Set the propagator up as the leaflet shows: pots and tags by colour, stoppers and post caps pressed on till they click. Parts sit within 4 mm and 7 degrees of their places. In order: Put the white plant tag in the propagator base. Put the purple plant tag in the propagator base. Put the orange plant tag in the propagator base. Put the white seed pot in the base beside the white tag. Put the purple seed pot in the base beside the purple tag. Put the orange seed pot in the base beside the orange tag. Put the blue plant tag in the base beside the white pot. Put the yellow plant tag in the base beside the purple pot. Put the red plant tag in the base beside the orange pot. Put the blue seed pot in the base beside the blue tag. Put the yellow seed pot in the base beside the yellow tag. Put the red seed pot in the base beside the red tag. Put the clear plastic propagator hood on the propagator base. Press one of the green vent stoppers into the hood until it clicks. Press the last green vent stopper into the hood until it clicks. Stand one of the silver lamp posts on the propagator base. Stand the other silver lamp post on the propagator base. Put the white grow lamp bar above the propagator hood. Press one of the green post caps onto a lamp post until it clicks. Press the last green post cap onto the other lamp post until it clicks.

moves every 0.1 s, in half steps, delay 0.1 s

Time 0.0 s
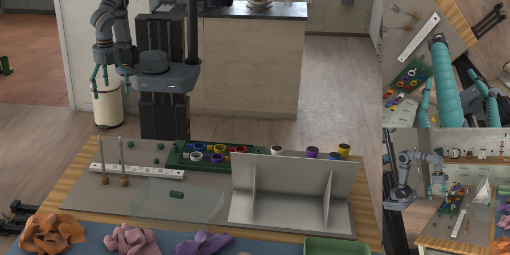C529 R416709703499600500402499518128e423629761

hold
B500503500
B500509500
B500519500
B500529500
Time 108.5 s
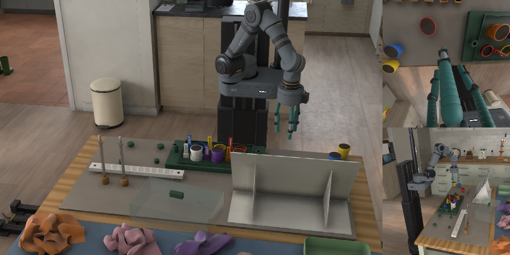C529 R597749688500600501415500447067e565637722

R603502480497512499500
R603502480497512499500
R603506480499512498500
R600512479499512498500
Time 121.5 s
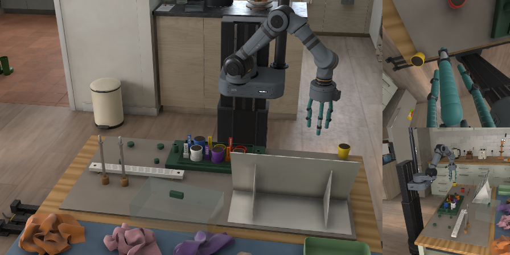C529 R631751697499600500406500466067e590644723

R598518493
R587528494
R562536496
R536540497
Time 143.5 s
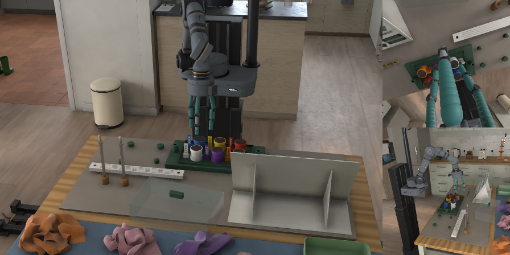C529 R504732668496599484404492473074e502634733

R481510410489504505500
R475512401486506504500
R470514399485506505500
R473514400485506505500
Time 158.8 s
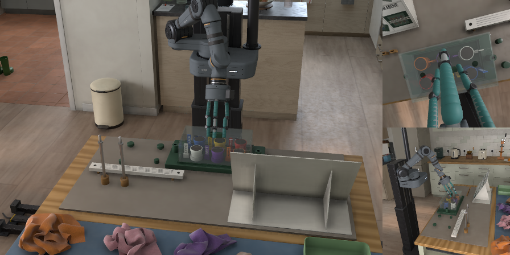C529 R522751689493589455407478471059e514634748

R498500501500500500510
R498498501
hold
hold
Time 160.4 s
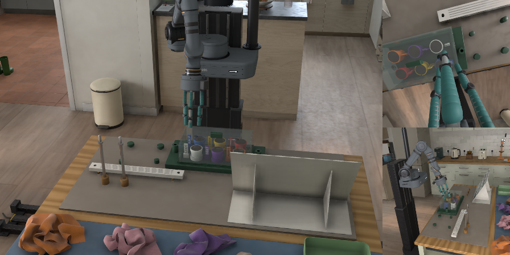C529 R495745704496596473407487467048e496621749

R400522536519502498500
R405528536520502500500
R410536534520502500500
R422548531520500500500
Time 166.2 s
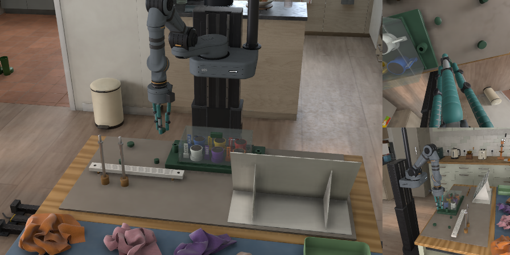C529 R467757715502600498406501466031e470626725

R565410499e571462624
R579412491
R591418496
R593434482e581484567
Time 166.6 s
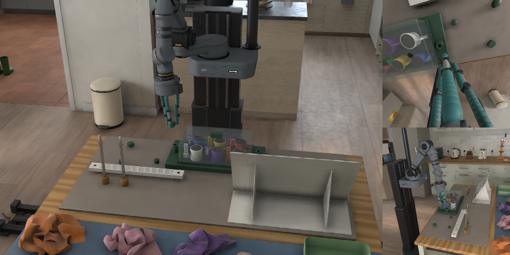C529 R479745711507600496406505465031e478619732

R602478467
R613484469
R603488471
R600502464
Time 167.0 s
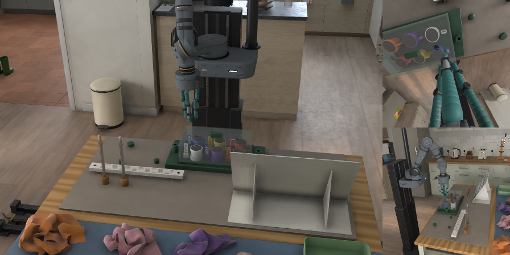C529 R499739706505600500406505466031e494614734

R603502460e555532501
R601502466
R611492474
R605498470e543550522
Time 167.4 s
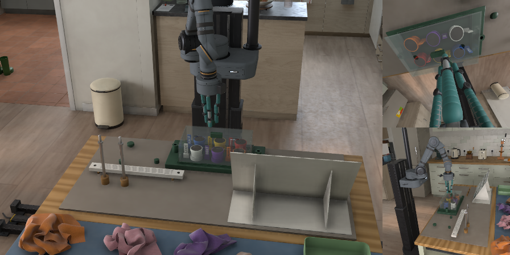C529 R521740698504600502406505466031e508615725

R600518464e530566517
R604524462e537578510
R592534470e532588508
R575544477
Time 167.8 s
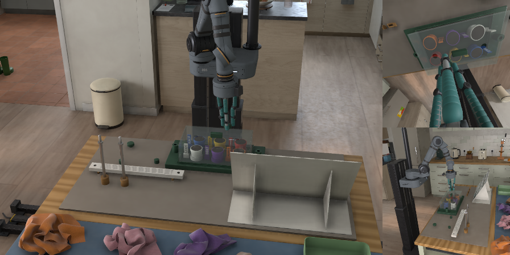C529 R535742693505600500407505464031e522615719

R568552480e514598511
R531536490
R503514501e441568564
R493504503e435564569
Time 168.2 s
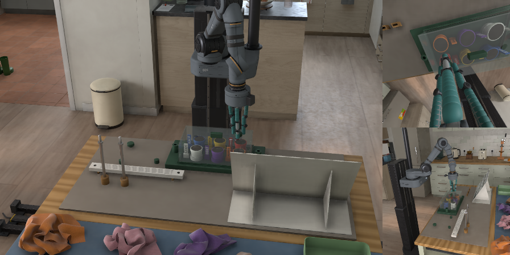C529 R545750690504600502406504466031e534621710

R498502501e432562572
Re435564571
Re437564570
Re437564570
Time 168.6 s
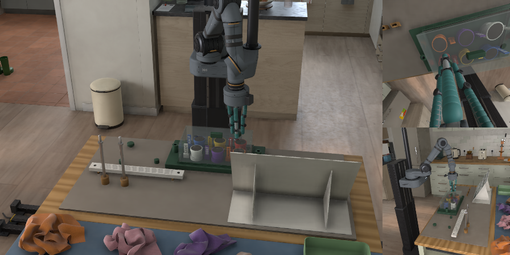C529 R544750690504600501406504466031e534621710

Re435564571
Re435564571
R501506497e435564571
Re435564571
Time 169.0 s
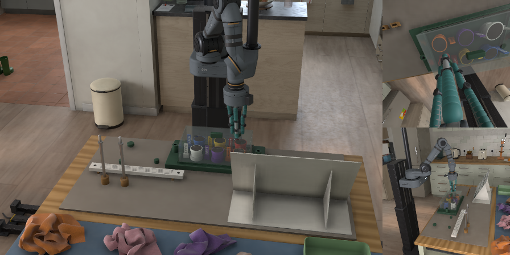C529 R544750690504600501406504466031e534621710

Re435564571
Re501506497
Re503502488
R500498500500500500500
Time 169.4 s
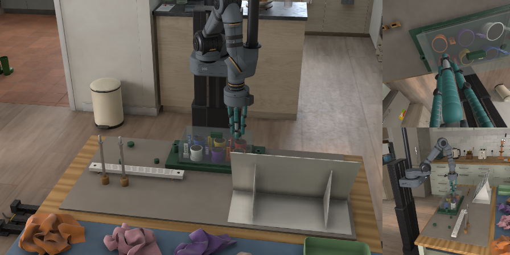C529 R544750690504600501406504466031e534621709

R501486502501500497500
R501476502
R499462503
R500452500501500497500
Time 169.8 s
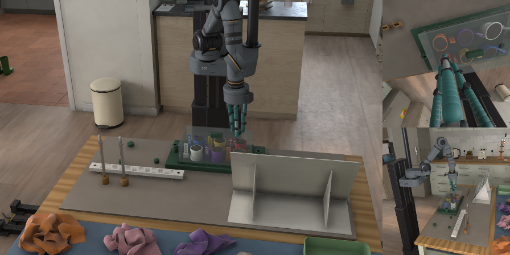C529 R544747690505600501406505466031e533619710

R502454499
R500462500
R500474500
R500484500
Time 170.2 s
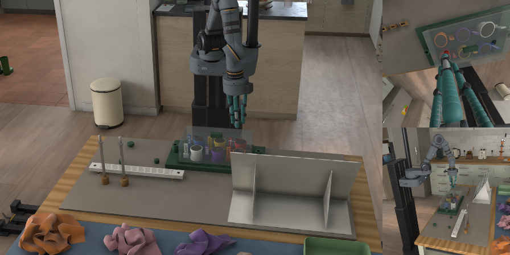C529 R544737690506600501406507466031e531613717

R500492500
hold
hold
R507500473488502497500
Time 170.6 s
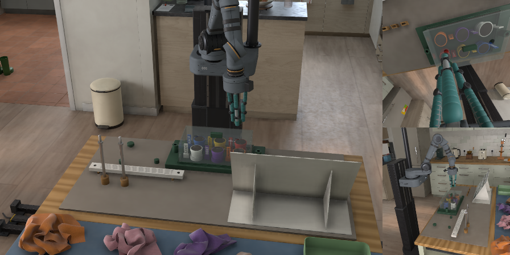C529 R544735690506600502406506466031e532611719

R516500447475502494500
R511498438470500496500
R506496436468500497500e509498500
R500496436467502500500
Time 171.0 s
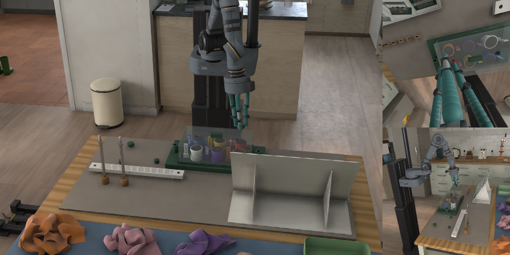C529 R546736679509598484406503465031e532611719

R491498441469504505500
R479500454476504511500
R470500467484504514500
R469500485492502517500
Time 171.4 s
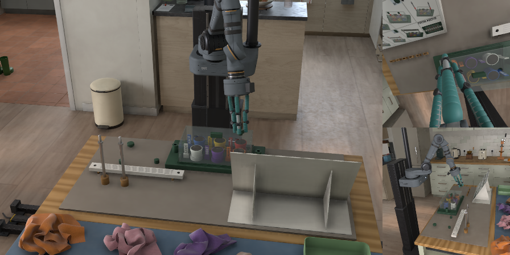C529 R544735668505594465406493468031e534612718

R470502501498502516500
R468504512503504516500e524502505
R471504518507504515500e523502507
R477504521509502511500e519502509
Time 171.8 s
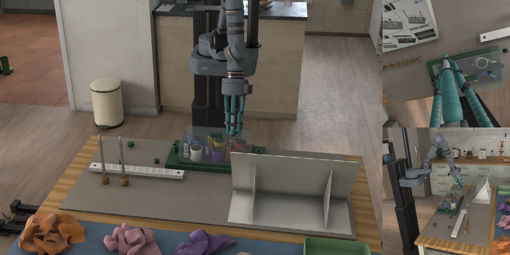C529 R537735668494593465406482470031e539612718

R483504521509502509500
R488502521510502508500
R487502525514502507500
R490502531518502505500
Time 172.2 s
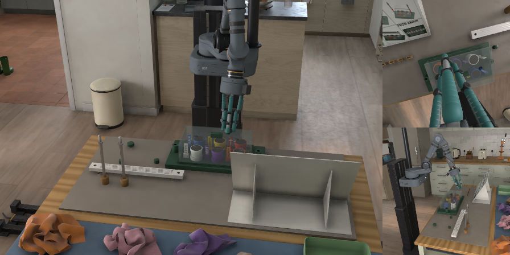C529 R534735672487595471407478470031e541612719

R498504538520500500500
R510504546522500495500
R521502547524500489500
R531502545523500483500
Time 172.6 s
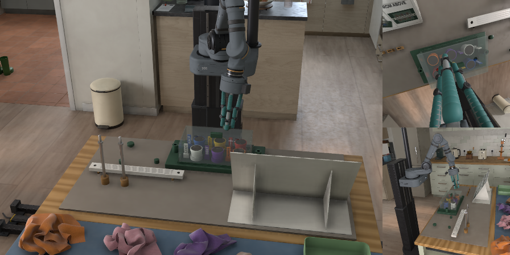C529 R534735681487598485407483468031e538611720

R541504537519498483500
R541504528515498484500
R535504519510500489500
R525504511506500493500
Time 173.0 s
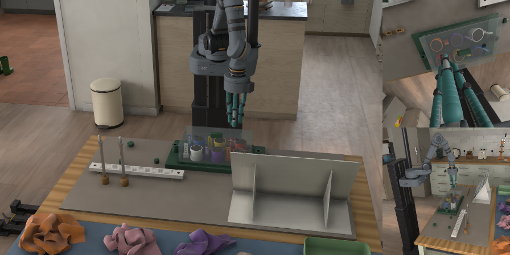C529 R542736688497600498406497466031e537611719

R511502504
hold
hold
R500502500
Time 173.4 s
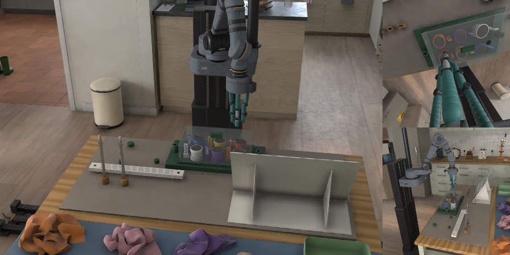C529 R544736689499600500406499466031e537612719

R500510500e502510499
R500526500e500526500
R500540500e501540497
R500546500e502544495
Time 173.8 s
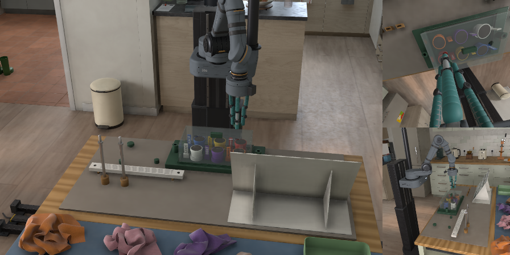C529 R544740689499600500406499466031e537614718

R500542500e501542497
R500532500e498536505
R500516500e497522508
hold
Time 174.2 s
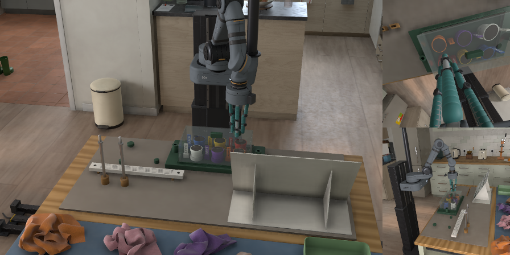C529 R544749689499600500406499466031e537623718

hold
hold
hold
hold
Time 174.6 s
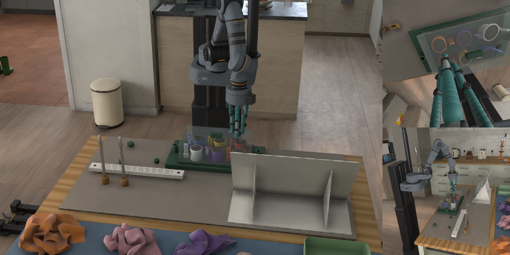C529 R544749689499600500406499466031e537624719

R499502498
R497504497502502499500
R497506499
R499510498
R500510500
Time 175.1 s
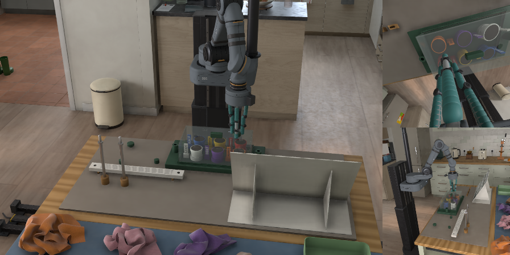C529 R544750689500600501406500466031e537625718

R500508500
R500506500
R500506500
R500504500
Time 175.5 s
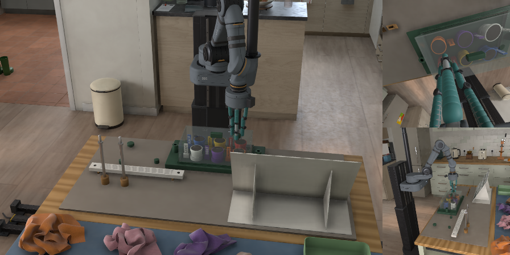C529 R544752689500600500406500467031e537626716

R500506500
R500510500
R500510500
R500506500
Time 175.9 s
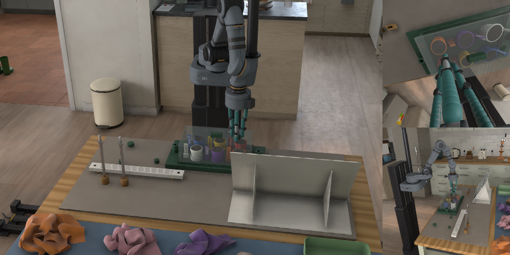C529 R544753689500600500406500466031e537627715

hold
hold
R500502500500500500514
R500502500500500500509
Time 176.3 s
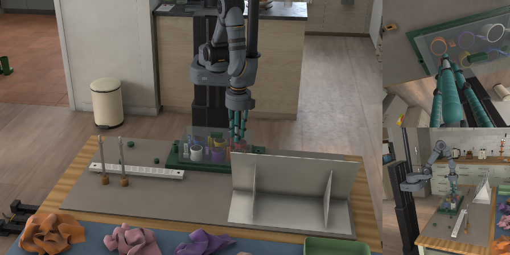C529 R544754689500600500406500466031e538627714

hold
hold
hold
hold
R498486501
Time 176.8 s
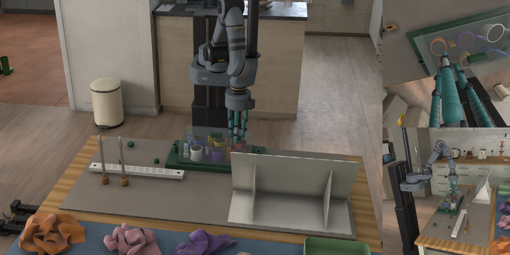C529 R544754689500600500406500466040e538627714

R493470503500500500508
R471460509
R446458516
R424468521
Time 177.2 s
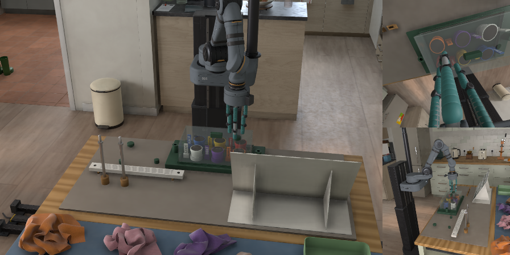C529 R541748690500600500406500466048e534624719

R409480526
R404490526
R402494527
R403498528
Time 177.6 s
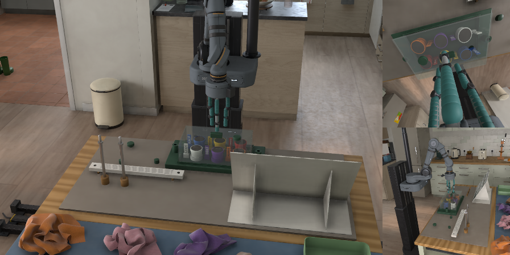C529 R522743695500600500406500466048e521620728

R403500528
R402500527
R402500527
R403500528
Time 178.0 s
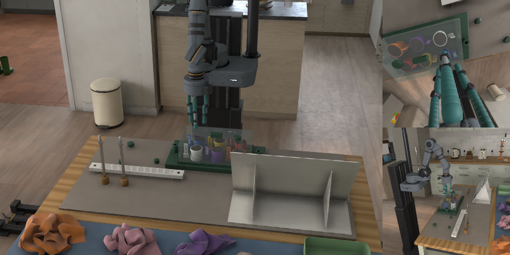C529 R500743701500600500406500466048e507619732

R403500528
R403500528
R402500527
R402500527
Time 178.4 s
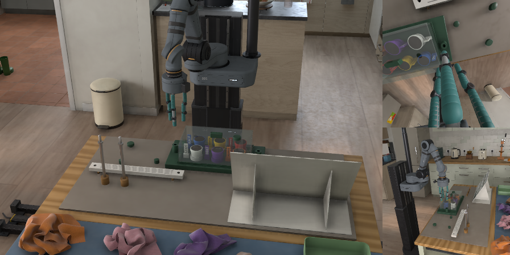C529 R479743707500600500406500466048e493619736

R403500528
R403502528
R402506527
R404514526
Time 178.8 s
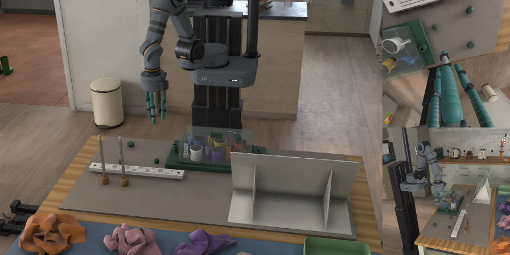C529 R457743714500600500406501466048e479621740

R409522526
R420534523
R434548519
R449562514
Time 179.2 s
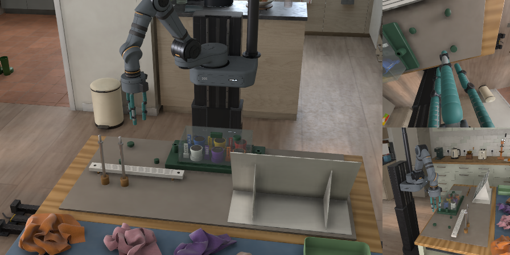C529 R438748719501600501406501466048e464627741

R463570510
R480564505
R492554501
R499538498
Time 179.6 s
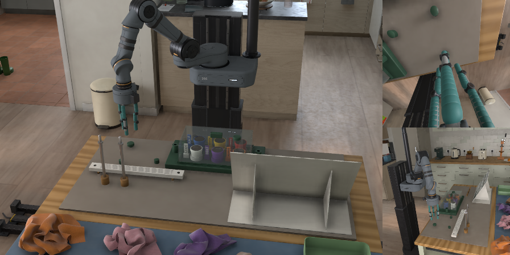C529 R429762722501600501406501466048e451636738

R501524497
R500514500
R500508500
hold
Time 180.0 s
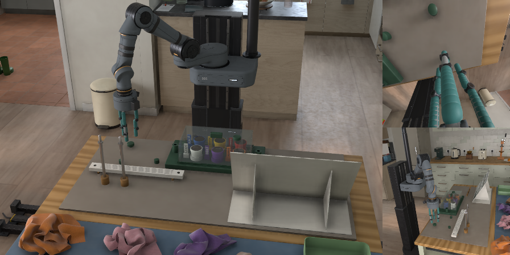C529 R429768722500600500406500466048e448641735

hold
hold
R505504506
R507510510500498500500
